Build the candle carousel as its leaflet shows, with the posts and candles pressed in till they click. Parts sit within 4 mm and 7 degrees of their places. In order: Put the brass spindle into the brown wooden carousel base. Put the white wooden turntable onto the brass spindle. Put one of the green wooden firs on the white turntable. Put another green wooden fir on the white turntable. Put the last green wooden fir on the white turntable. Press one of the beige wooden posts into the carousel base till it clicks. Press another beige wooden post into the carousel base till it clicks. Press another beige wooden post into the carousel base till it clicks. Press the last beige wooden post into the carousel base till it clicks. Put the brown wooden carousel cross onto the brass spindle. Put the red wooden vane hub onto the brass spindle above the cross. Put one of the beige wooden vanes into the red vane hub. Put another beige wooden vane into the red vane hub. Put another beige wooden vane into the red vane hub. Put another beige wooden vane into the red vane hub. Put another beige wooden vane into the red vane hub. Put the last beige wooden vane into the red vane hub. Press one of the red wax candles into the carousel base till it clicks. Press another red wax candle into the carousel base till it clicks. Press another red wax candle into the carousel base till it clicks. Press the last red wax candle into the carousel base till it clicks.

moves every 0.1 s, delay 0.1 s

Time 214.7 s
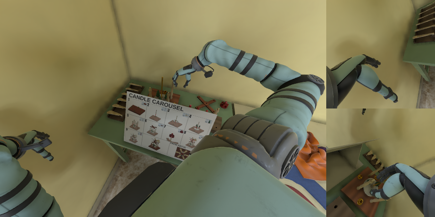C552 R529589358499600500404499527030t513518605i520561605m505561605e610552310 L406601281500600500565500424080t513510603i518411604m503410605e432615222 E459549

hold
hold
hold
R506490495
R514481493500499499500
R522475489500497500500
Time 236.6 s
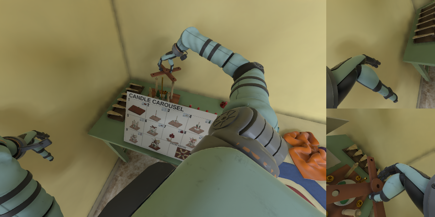C552 R510589389499600501406499533041t513509604i520563605m506563606e584556334 L406601281500600500565501424080t513510603i518411604m503410605e432615222 E459549

R490502486
R493503490
R496504494
R499504496
R500505497
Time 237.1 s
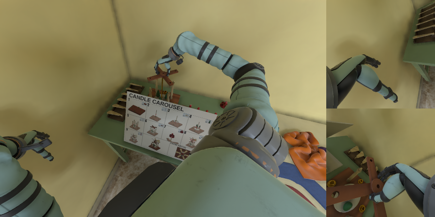C552 R505591384499600502406499533042t512508604i520563605m505562605e585557333 L406601281500600500565501424080t513510603i518411604m503410605e432615222 E459549

R500505498
R499504499
hold
R500499498
hold
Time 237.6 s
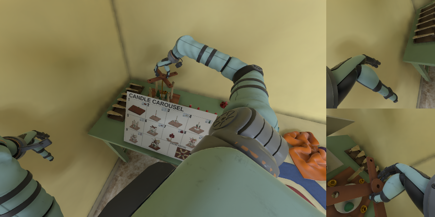C552 R505594383499600501406499533042t512508604i520563605m505562605e585558333 L406601281500600500565501424080t513510603i518411604m503410605e432615222 E459549

R500498498
hold
Rt501509499m500497499
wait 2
R499504498
R499510498
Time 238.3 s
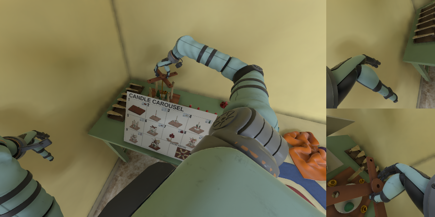C552 R505594383499600501406499533041t512509604i520563605m506563605e585558333 L406601281500600500565501424080t513510603i518411604m503410605e432615222 E459549

R499514499499501501500
R499515499498501501500
R500513499
R500510498
R500504498
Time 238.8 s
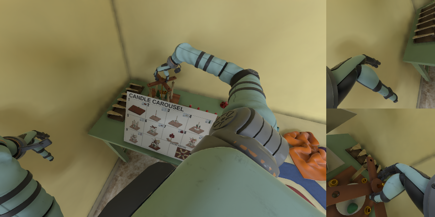C552 R504602383498600499406499534041t512509604i520563605m506563605e585563333 L406601281500600500565501424080t513510603i518411604m503410605e432615222 E459549

hold
R500498498
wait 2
R501499499
R501501500500501501500
R501503499
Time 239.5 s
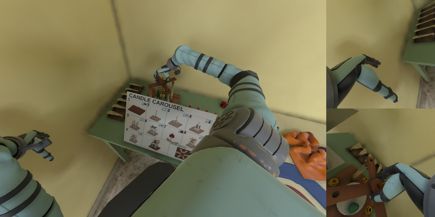C552 R504604383498600500406499534041t512509604i520563605m506563605e585564333 L406601281500600500565501424080t513510603i518411604m503410605e432615222 E459549

R500504498501500500500
R500504498
R500505499
R500506499
R500506499
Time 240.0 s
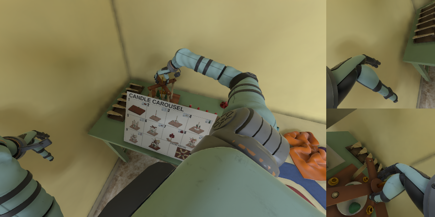C552 R505607384498600500406498534041t512509604i520563605m506563605e585566332 L406601281500600500565501424080t513510603i518411604m503410605e432615222 E459549

R500503499
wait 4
Rt501504500i500498500m499498500
Rt500501500i500500501m500499500
Rt500499500i500501500m500501500
Rt500498500i500502500m500502500
Rt500498500m500503500
Rt500497500i500503500m500503500
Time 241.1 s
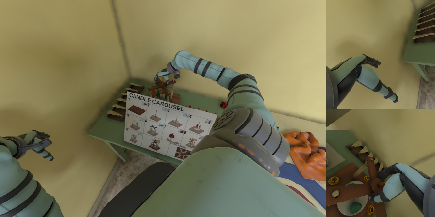C552 R505610384498600500406498534045t512507604i520564606m506565605e585567332 L406601281500600500565501424080t513510603i518411604m503410605e432615222 E459549

Rt500494500i500510500m500509500
Rt501497501
hold
Rt501501500m499502500
R500495498
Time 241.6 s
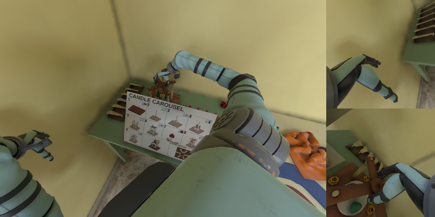C552 R505610384498600500406498534059t513503605i520574606m506574605e585567332 L406601281500600500565501424080t513510603i518411604m503410605e432615222 E459549

R500489498t500501500
R500485498
R500483498
R500485498
hold
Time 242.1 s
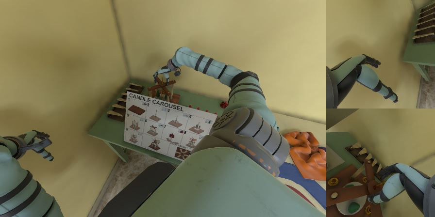C552 R505605383498600500406498534058t513504605i520575606m505574605e585564332 L406601281500600500565501424080t513510603i518411604m503410605e432615222 E459549

hold
hold
hold
hold
R507493506500502500500t500505500i500497500m500494500
R517488514500503500500t500510500i500491500m500489500
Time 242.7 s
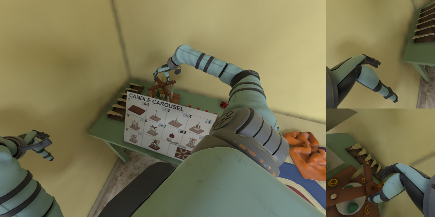C552 R505603384498600500406498535058t513504605i520575606m505574605e585563332 L406601281500600500565501424080t513510603i518411604m503410605e432615222 E459549

R528490518500505500500t500510500i500490500m500495500
R538493519500507500500t500503500m500495500
R546497516500508499500t500503500
R549501512501508499500t500507499i500496499m500495499
R551505508501509499500t500501500i500499500m500499500
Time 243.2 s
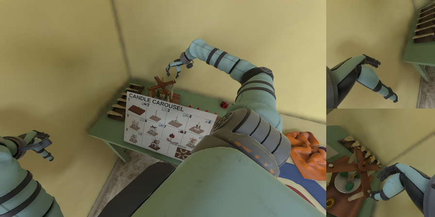C552 R525600394498600500411498546039t513513605i520564606m505564605e591558329 L406601281500600500565501424080t513510603i518411604m503410605e432615222 E459549

R551508505500509499500t499500500
R550510503500509499500t500498500i500501500
R549511502500510499500
R549512500500510499500
R549513498500510499500
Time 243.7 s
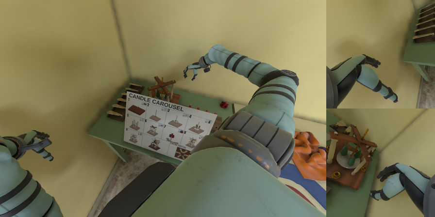C552 R553606397498600501421498561036t513515604i520564605m505564605e602554320 L406601281500600500565501424080t513510603i518411604m503410605e432615222 E459549

R549514496500510499500
R549515495500511499500
R549515495500511499500
R549515494500512499500
R550515493500513499500
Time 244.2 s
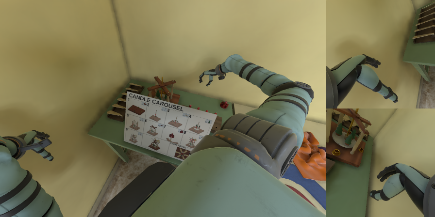C552 R580615396499600501434499576037t513515604i520564605m505564605e609558310 L406601281500600500565501424080t513510603i518411604m503410605e432615222 E459549

R549515491500513499500
R548514489500514499500
R548513487500514499500
R547514485500514499500
R545515483500513499500
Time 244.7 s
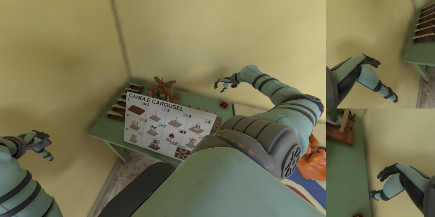C552 R607623391500600501456499590037t513515604i520564605m505564605e614563301 L406601281500600500565501424080t513510603i518411604m503410605e432615222 E459549

R539518482
R531520484500502499500
R522518488
R514513491
R506506495
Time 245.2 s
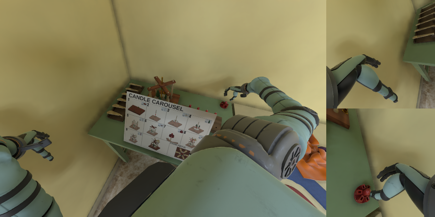C552 R625634383500600500465500594037t513515604i520564605m505564605e615571295 L406601281500600500565501424080t513510603i518411604m503410605e431615222 E459549

R501500497
hold
hold
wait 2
R500498500
hold
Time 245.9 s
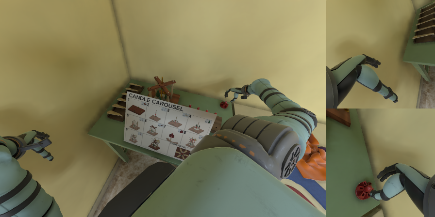C552 R626635382501600500465500594037t513515604i520564605m505564605e614572295 L406601281500600500565501424080t513510603i518411604m503410605e432615222 E459549

hold
R499498499
hold
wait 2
Re495516498
Re490529498
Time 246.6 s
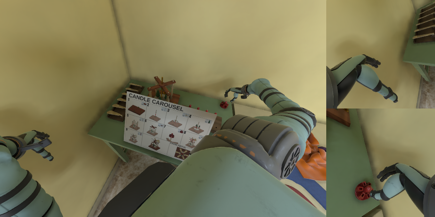C552 R626635383501600500465500594037t513515604i520564605m505564605e614572295 L406601281500600500565501424080t513510603i518411604m503410605e432615222 E459549

R500498499e486531500
Re484528504
Re482526506
Re485519506
R499499499500500500500
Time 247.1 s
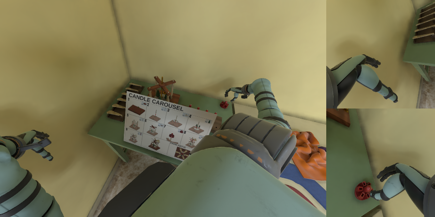C552 R626635383501600501465500594037t513515604i520564605m505564605e607587296 L406601281500600500565501424080t513510603i518411604m503410605e432615223 E459549

hold
hold
hold
R500504498
R500512497
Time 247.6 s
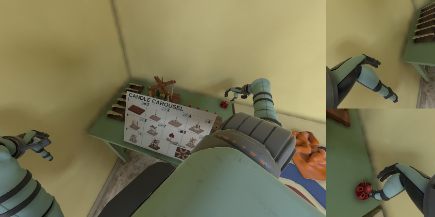C552 R626635383500600500465500594037t513515604i520564605m505564605e605589297 L406601281500600500565501424080t513510603i518411604m503410605e432615223 E459549

R499517498501501500500
R499518498t500503500i500497500m500497500
R499515498t500505500i500495500m500495500
R500511498t500505500i500495500m500495500
R500505498t500504500i500495500m500495500
